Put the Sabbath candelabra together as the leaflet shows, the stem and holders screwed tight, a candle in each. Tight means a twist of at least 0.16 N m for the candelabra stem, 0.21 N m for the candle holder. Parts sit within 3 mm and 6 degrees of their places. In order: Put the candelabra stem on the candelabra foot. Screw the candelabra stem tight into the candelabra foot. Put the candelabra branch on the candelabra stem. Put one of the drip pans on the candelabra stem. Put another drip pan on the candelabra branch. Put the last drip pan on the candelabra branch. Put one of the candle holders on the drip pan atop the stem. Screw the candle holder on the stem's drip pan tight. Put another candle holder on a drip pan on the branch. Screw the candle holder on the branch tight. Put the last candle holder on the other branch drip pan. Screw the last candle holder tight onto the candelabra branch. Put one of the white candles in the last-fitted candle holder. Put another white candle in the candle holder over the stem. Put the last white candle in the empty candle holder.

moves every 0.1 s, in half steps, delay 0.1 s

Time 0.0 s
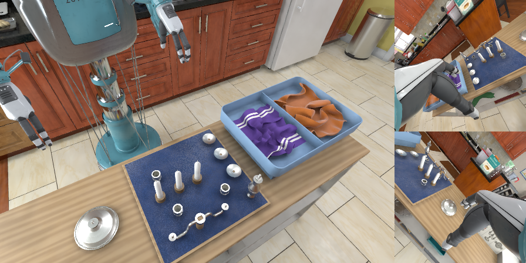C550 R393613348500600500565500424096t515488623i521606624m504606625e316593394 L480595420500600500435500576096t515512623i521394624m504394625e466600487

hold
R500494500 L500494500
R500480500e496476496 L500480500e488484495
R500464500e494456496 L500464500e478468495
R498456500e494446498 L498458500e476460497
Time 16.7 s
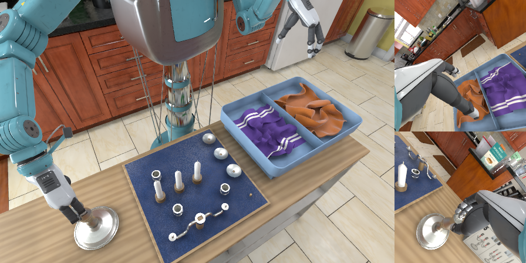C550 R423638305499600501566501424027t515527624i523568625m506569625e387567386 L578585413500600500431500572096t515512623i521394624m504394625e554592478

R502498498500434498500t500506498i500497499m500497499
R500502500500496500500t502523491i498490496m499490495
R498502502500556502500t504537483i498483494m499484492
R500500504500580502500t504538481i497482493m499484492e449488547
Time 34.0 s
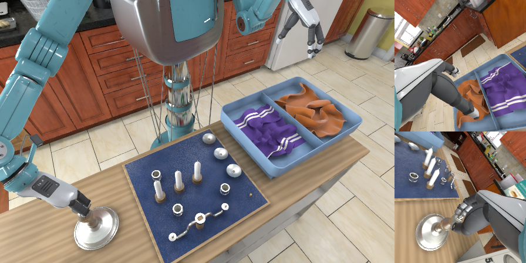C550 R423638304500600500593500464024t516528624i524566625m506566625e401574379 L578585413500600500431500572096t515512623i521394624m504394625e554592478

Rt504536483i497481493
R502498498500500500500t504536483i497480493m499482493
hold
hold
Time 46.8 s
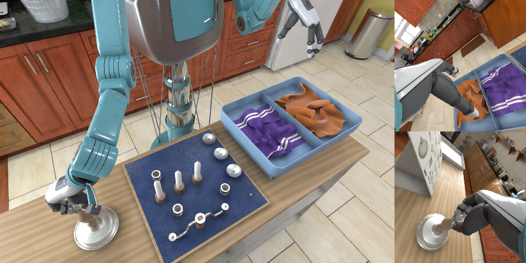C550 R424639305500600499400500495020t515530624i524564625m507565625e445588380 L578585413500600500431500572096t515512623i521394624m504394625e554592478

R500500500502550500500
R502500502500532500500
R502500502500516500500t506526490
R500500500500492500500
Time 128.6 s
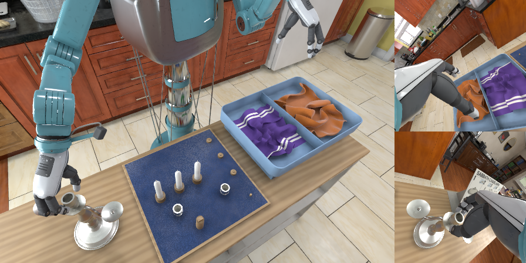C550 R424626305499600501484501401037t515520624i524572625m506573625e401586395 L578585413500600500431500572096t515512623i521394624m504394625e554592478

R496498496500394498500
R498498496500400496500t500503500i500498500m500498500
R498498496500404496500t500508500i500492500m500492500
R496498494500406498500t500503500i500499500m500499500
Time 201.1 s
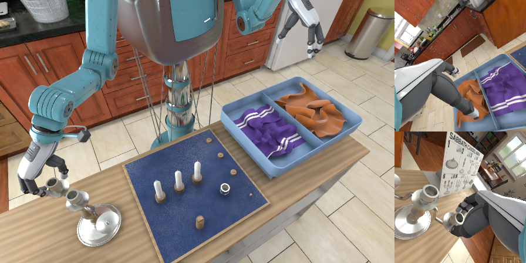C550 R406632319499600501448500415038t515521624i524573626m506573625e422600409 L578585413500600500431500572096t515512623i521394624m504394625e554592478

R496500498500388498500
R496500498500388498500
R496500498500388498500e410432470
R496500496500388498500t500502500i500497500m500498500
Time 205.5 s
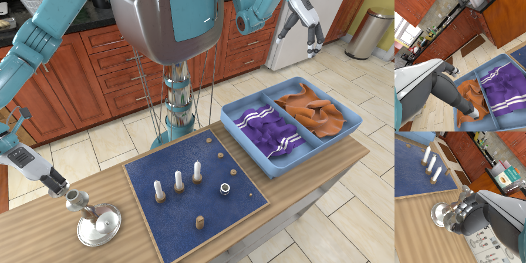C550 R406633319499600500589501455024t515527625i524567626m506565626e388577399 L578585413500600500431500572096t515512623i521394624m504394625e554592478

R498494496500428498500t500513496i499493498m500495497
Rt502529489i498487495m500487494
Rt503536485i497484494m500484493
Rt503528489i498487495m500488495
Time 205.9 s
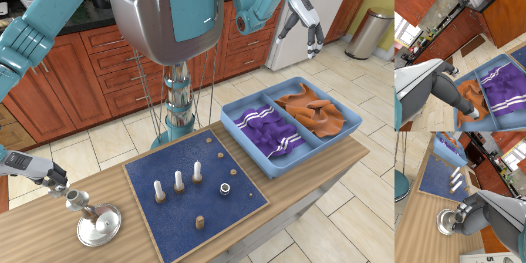C550 R405633318500600499600500495021t515528624i524564625m506563624e392569383 L578585413500600500431500572096t515512623i521394624m504394625e554592478

R500496500502504502500t504532487i497484494m499486494
R502498500502542502500t505536484i497482493m499484492
R502498502500586500500t505536483i497481493m499483492e472544590
R500496504500608500500t505536484i498483494m499486494
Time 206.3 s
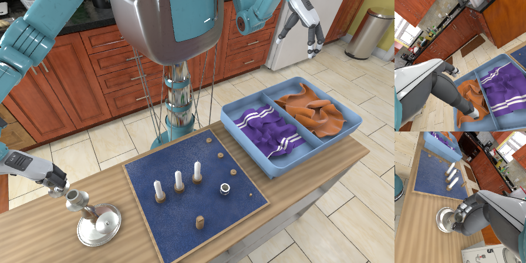C550 R405633318499600501597501476020t515529624i523564625m506562624e391571386 L578585413500600500431500572096t515512623i521394624m504394625e554591478

R500496504500614500500t505535485
R502496502498616500500t505533486i497484494e506550594
R502496502498616500500t505530487i497485494m500487494
R502496502498616498500t505528489i497486495m501489495e559564550
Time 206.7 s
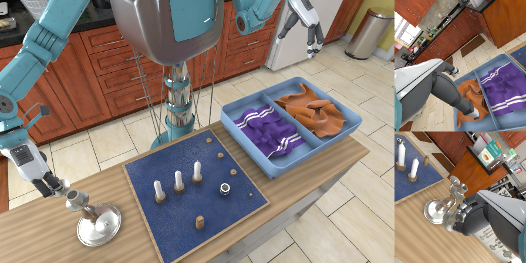C550 R405633319499600501549501413019t514529624i524564625m505563624e388581407 L578586413500600500431500572096t515512623i521394624m504394625e554592478

R504498500498616500500t505526490
R504498498498616500500
R504496498498616500500
R504496498500614500500
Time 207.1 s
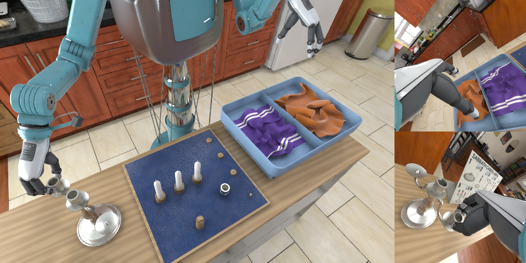C550 R405633319500600501469501405020t514529624i524565625m506563624e404594414 L578585414500600500431500572096t515512623i521394624m504394625e554592478

R504498496500614502500
R504498496500616502500
R504496496498616502500t506528489
R504496494500616502500
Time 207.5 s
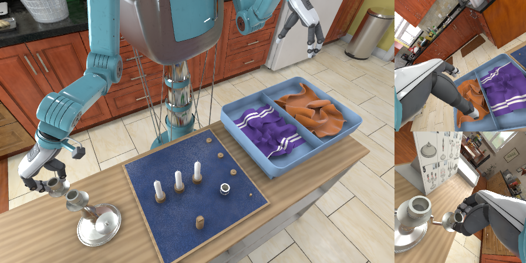C550 R406633319501600501414501450020t514529624i524565625m506563624e427599403 L578585414500600500431500572096t515512623i521394624m504394625e554592478

R502498494500616502500t505524492i498488496m499490496e562454398
R502498494500614502500t501509498i499495499m500496499
R500496494500604502500t500499500i500501500m500501500e542430401
R502496496500532500500t500499500e544470463
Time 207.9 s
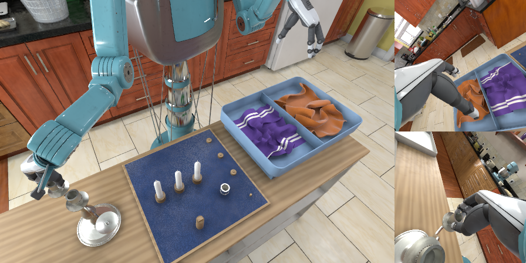C550 R406633319500600500405500530020t514529624i524565625m506563624e441591383 L578585414500600500431500572096t515512623i521394624m504394625e554592478

R502498498500446500500t501499500i500502500m500502500
R500498502498398502500t501498500i500501500m500501500
R500500502498388502500t500494500i500504500m501504500e458560601
R502502500500388500500t501493500i500507500m501507500
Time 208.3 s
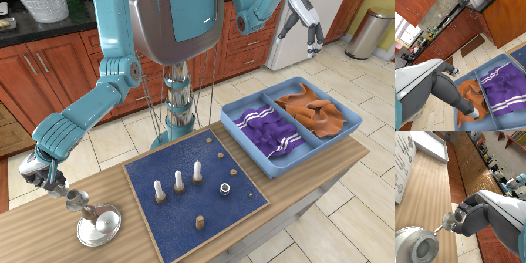C550 R406632318500600500401500512025t514527624i524568625m506566625e445593387 L578585413500600500431500572096t515512623i521394624m504394625e554592478

R500500500502386500500i500507500e405530590
R498498500500386500500t501498500i500502500e383514581
R498498502500386498500i500499500
R498500500500388498500
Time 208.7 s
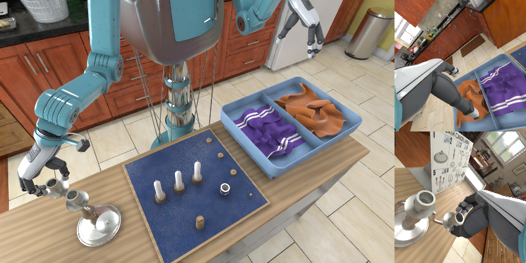C550 R406632318499600501424500435038t515521624i524575625m507573625e426600406 L578586413500600500431500572096t515512623i521394624m504394625e554592478

R498498500500388498500
R496498500500388498500
R494498498500388498500
R496500498500388496500
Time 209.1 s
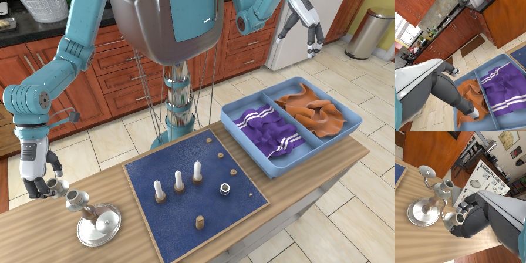C550 R406632319499600501507501400037t515521624i524573625m507573625e403593414 L578585413500600500431500572096t515512623i521394624m504394625e554592478

R498500496502388496500t500501500i500498500m500498500e438434444
R496500496502388498500t500507500i500492500m500493500
R498498496500386498500t500505500i500495500m500495500
R498500496500386498500t500509499i499496499m499496499
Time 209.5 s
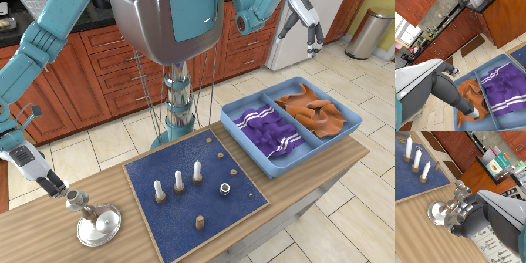C550 R406633319499600501578501437030t515524624i524569625m507569625e388580404 L578585413500600500431500572096t515512623i521394624m504394625e554592478

R498498496500392498500t500499500i500499500m500499500
R498494496500430498500t500498500i500496500m500496500
R498494496500472500500i500497501
Ri500496500m500496500
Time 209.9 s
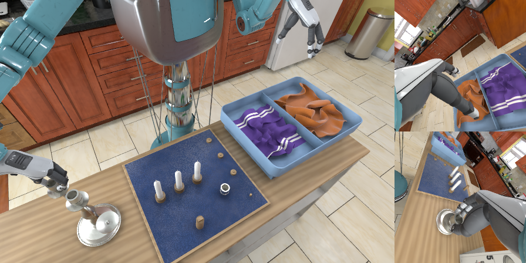C550 R406632318500600499600500495027t516524624i524565625m507566625e392570384 L578585413500600500431500572096t515512623i521394624m504394625e554592478

Rt500515497i499494498m500495498
Rt502530490i498487495m499488494
Rt504540482i497481492m499482491
R500500498502512500500t505538483
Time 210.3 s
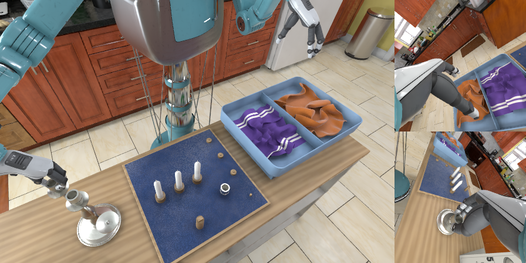C550 R405632318500600500600500495021t515528624i524563625m506563624e392569383 L578585413500600500431500572096t515512623i521394624m504394625e554592478

R500500498500538500500t505538483i497481492m499482491
R500500500500558500500
R498498502500566500500t504536484i497482493m499483492
R500500502500568500500t504534486i497483494
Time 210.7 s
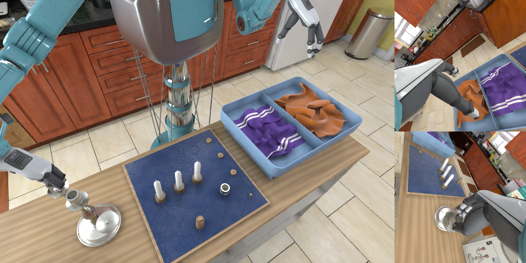C550 R405632318500600501594500466020t515528624i524563625m506563624e390573390 L578585413500600500431500572096t515512623i521394624m504394625e554592478

R500500502500568500500t504532487i497484494m499484493
R500500502500566500500t504531488m499485494
R500500502500566500500t504528489i497485495m499486494e507530554
R500500502500566500500t503527490i498486495
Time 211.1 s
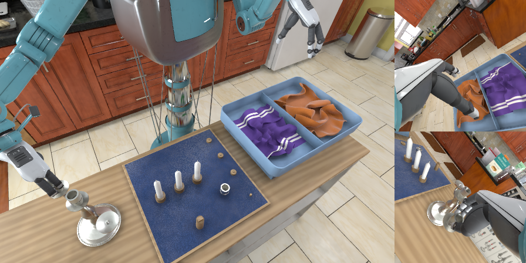C550 R405632318500600501567501426020t515529624i524563625m506564625e387578403 L578585413500600500431500572096t515512623i521394624m504394625e554592478

R500500502500568500500t503526491m499487494
R500500502500568500500t503525491i498487495
R500500502500566500500
R502500502500566502500
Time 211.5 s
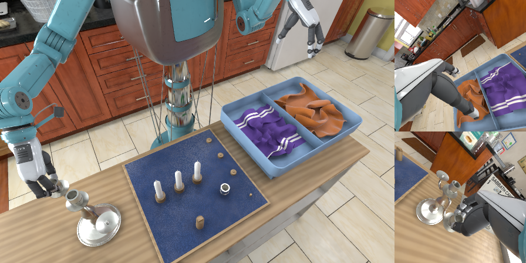C550 R405632318500600501524500403020t515529624i525563625m506564625e391585412 L578585413500600500431500572096t515512623i521394624m504394625e554592478

R502500502500568502500
R502500502500568500500t504527490i497486495m499486494e568544502
R500500502500566500500
R500500502500566500500
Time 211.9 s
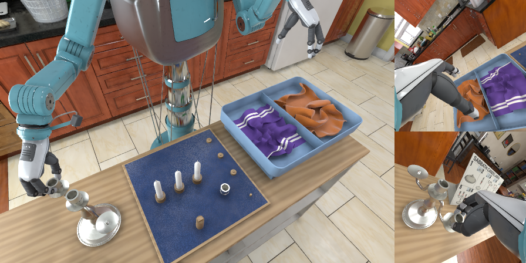C550 R406632318500600500476500403020t514529623i525563625m506564625e402593414 L578585413500600500431500572096t515512623i521394624m504394625e554592478

R500500502500568502500
R500500500500478500500
R498500500t507528490i497485495m500485494
hold
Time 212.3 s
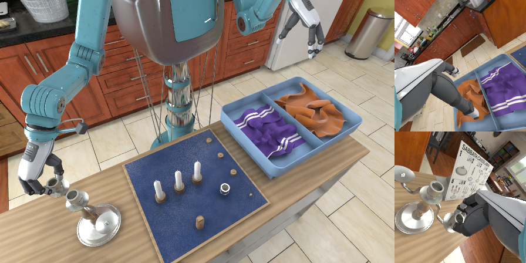C550 R406632318500600500458500409019t513529623i524562625m505564625e410597412 L579586413500600500431500572096t515512623i521394624m504394625e554592478

hold
hold
Rt501516495i498491497m501492497
Rt500502500i500499500m500499500
